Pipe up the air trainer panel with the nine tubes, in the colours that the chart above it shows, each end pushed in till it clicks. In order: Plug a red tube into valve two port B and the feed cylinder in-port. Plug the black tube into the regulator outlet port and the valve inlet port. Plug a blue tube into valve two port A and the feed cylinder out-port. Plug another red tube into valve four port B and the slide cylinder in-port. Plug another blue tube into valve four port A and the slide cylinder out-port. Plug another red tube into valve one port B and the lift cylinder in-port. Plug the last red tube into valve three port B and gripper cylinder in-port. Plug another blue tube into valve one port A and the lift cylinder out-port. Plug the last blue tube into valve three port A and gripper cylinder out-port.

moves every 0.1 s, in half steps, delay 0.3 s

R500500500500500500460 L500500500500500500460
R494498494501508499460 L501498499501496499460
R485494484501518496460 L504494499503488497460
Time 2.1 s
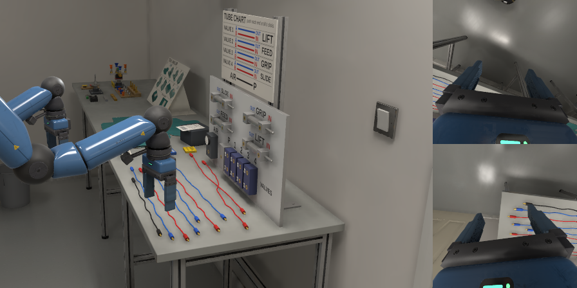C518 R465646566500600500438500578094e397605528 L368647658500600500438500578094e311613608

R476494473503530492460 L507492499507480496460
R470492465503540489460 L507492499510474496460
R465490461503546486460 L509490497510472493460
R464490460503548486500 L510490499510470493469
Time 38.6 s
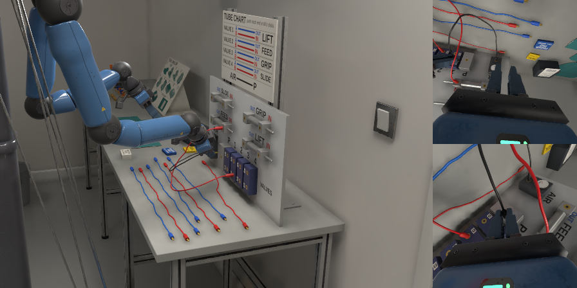C518 R498656697530566569473437573010e421605603 L444632730554582520465500594018e349608677

R504512513 L499500501
R501502504
hold
hold
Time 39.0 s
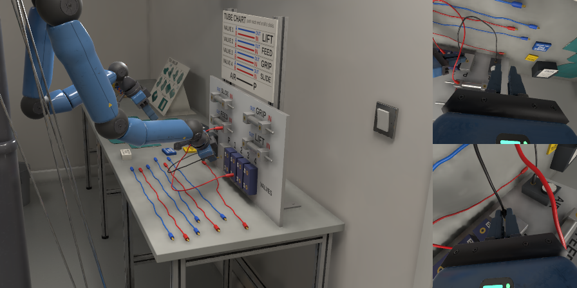C518 R499661702530566569473437573010e426602608 L442632729554582520465500594018e347607675

hold
R504498501
R510500504
R515500507
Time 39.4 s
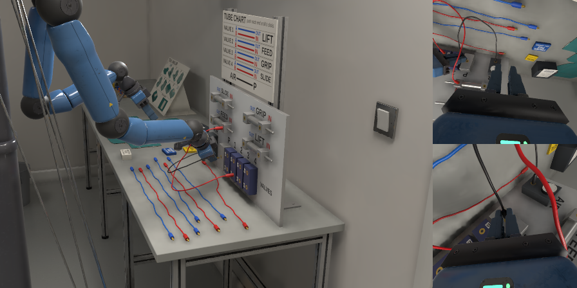C518 R500661702530566568473437573010e426602609 L442632729554582520465500594018e347607675

R517498506
R518498505500500497500
R523498506
R524496508
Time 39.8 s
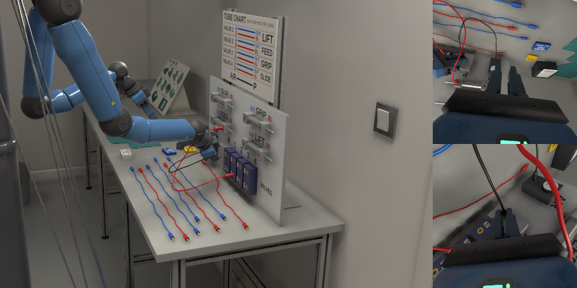C518 R502662703530566569473437573010e428601610 L442632729554582520465500594018e347607675

R527496508501502496500
R525496509
hold
hold
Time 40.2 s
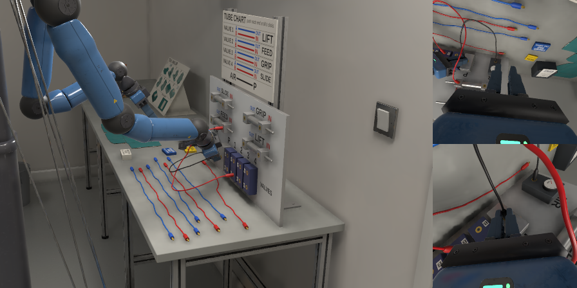C518 R504662704529567569472437573010e430599612 L441632729554582520465500594018e347607675

R511496503503504497500
R506498500501504499510
R503498500500502500508
hold
L501500499
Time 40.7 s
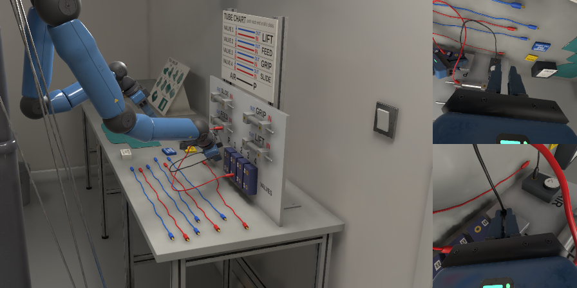C518 R504662704529567569472437573010e431599612 L442632729554582520465500594018e347607675

hold
hold
R499496499
R495484486
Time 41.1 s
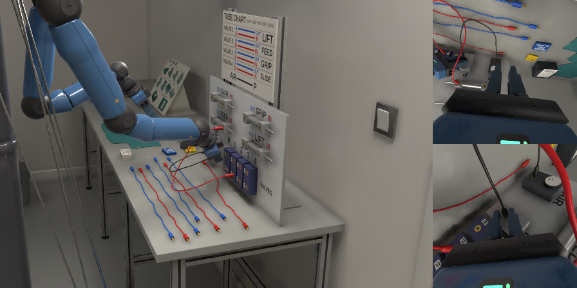C518 R505661704529567568473437573018e431599612 L442632729554582520465500594018e347607675

R489468469500498500500
R484456457
R478446449
R469432439
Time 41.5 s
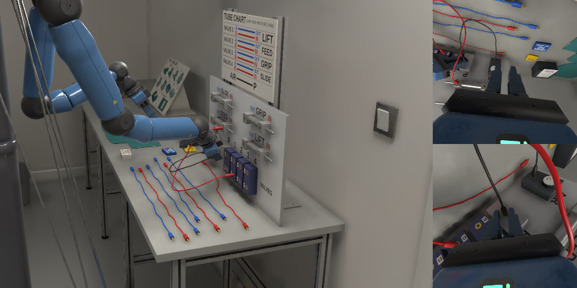C518 R504659702529567568472437573018e430600611 L442632729554582520465500594018e347607675

R460420427 L499500501500498500500
R461424413497510503500 L498500507497486500500
R468436406491522505500 L497502511496472501500
R478460408487534510500 L497504517494460500500
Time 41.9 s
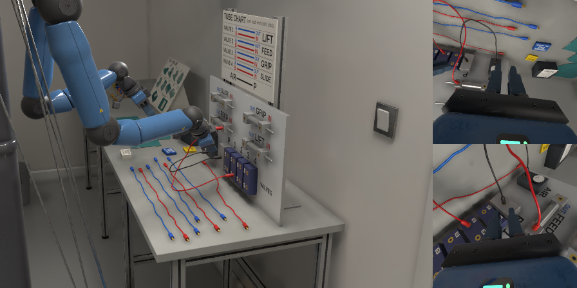C518 R498645689529567569472437573018e420605601 L442632729554582520465500594018e347607675

R487482415487542512500 L497504520493454501500
R494496422487544512500 L498504521493450501500
R500504428484544512500 L498504521492448500500
R500508428484546512500 L495506521492448500500
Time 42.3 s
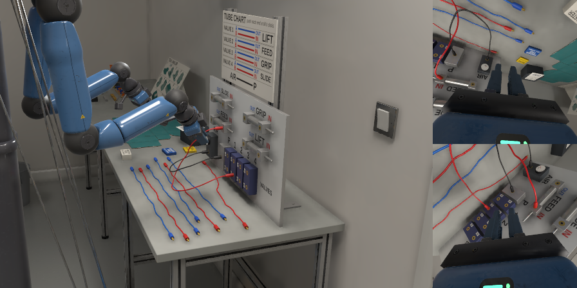C518 R492633669538573557490442581018e408608590 L441633732547583529444503583018e347607676

R499508429484546512500 L495504521491450503500
R496508429484544512500 L495504518490450501500
R496506429484544512500 L494504517492450500500
R496506429484544512500 L493506518493450501500
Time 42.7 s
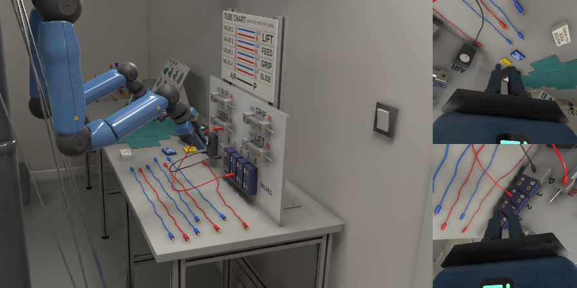C518 R491634652546582534524451584018e403609586 L441634737533586540416507554018e351608680

R496506429484544512500 L495506518493448501500
R497508431484546512500 L497506517493448501500
R498510432483546514500 L497508517490450501500
R500514434483544517500 L498514518490450501500
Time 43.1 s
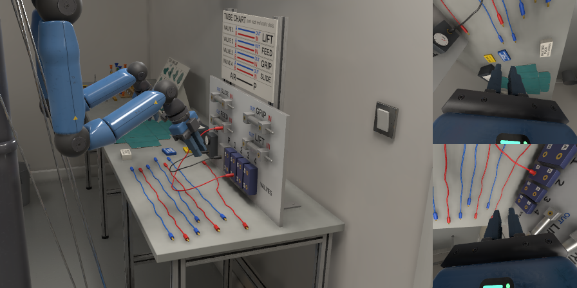C518 R490635637546589509555464576018e403609586 L439635741516588544402509518018e359609684

R507520438483542517500 L504522518491450503500
R524540452481538518500 L517540520491456505500
R543560470481532518500 L529560522493466507500
R555572494484518515500 L539574521494480508500
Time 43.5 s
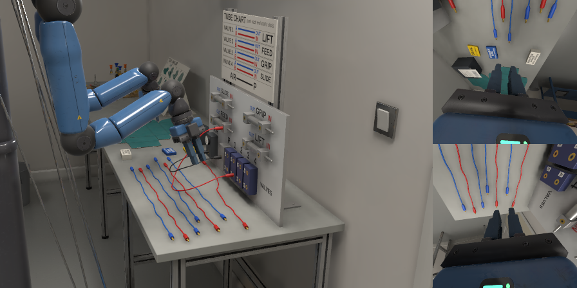C518 R490638622534593484580480556018e406609588 L439638745498591541403508478018e369609689

R556578515490504513500 L542580518
R549580519496500507500 L538580513497500503500
R538576516500500503500 L532576511
R527562510 L527562508
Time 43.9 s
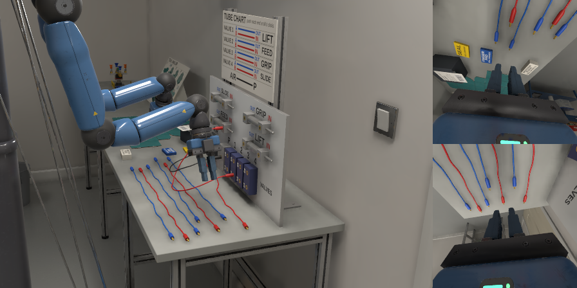C518 R498650617519593468591495541018e419607595 L445650749485593535410501457018e382606695

R520548509501498499500 L520546506
R510530507 L513528504
R504514504 L506514500
L503504500
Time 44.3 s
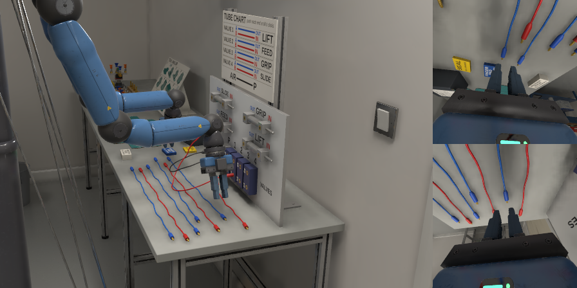C518 R508668620515593465591500540018e429603601 L453668752483593533410499457018e390604698

R501500501
R500500500
R500500500
L500500500
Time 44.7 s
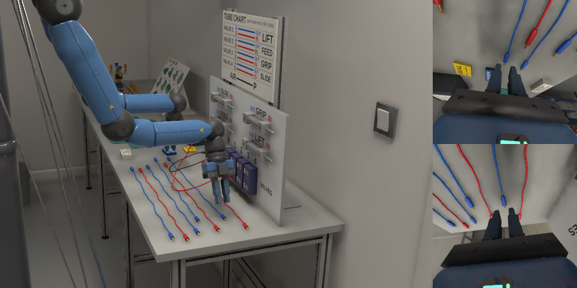C518 R509671621516593466591500541018e431602602 L454671752484593534410500457018e392603699

hold
R500500500497500500500 L500502500
R500508500492500497500 L499508501508502503500
R500518500485502493500 L499516501517504506500
R500526497479504493500 L499524501522506509500
R500530497478504491500 L499528501524506510500
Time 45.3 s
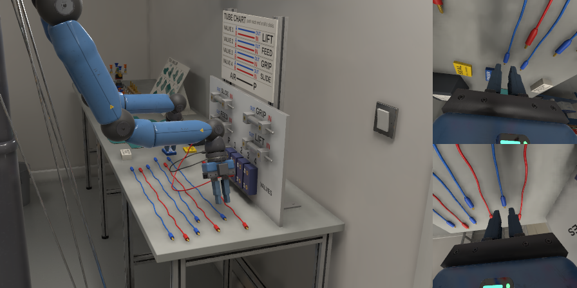C518 R509671621516593466591500541018e431602602 L454671752484593534410500457018e392603699

R501526499480502491500 L499528501518504507500
R501524499489500494500 L499524501513502504500
R500522497494500497500 L497522503
R499520499 L497520500
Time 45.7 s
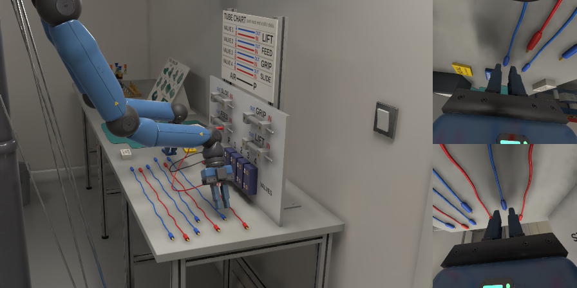C518 R509676620520585452592501539018e435599607 L454676753480585548408500461018e394602698

R499512501 L499514499500500500500
hold
R500502500
L500502500
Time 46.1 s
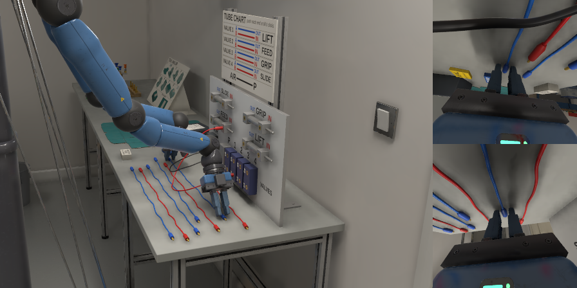C518 R509682620522582447592500539018e438597611 L453682753478582553408500461018e397601698

R500502500501500501482 L500502500500500500481
hold
hold
hold
hold
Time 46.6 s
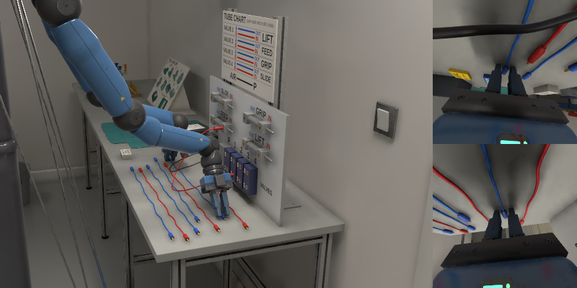C518 R509682620522582447592500539018e438597611 L453682753478582553408500461019e398601698

hold
hold
hold
R486482494 L487480496
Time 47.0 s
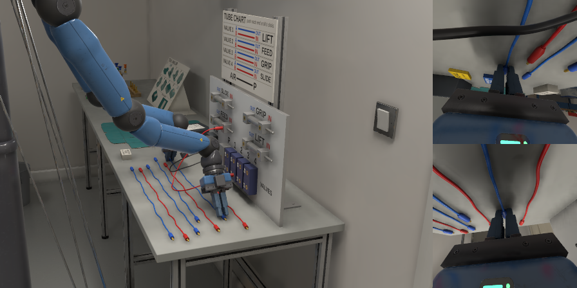C518 R509682620522582447592500539010e438597611 L453682753478582553408500461011e398601698

R469460491 L473460490
R452448485 L459448484
R437446478 L449446479
R416448467 L431448475
R403448463497498500500 L419448467501502501500
